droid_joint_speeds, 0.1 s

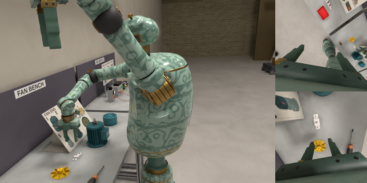R joints 84 31 -105 93 -123 84 -33, 458 -144 153, 0 0 -100, -96 28 0, 46. L joints 150 6 97 46 -37 164 63, 338 510 718, 0 0 -100, 33 -94 0, 110. Torso joints 453. Base. Camera 226 1000 732, -14 -95 -28, -99 16 -5

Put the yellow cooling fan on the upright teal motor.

[-0.30, -0.71, 0.04, -1.06, 0.10, -0.18, -0.24, 0.59, 0.00, 0.00, 0.00, 0.00, 0.00, 0.00, 0.00, 0.00, 0.000, 0.000, 0.000, 0.00]
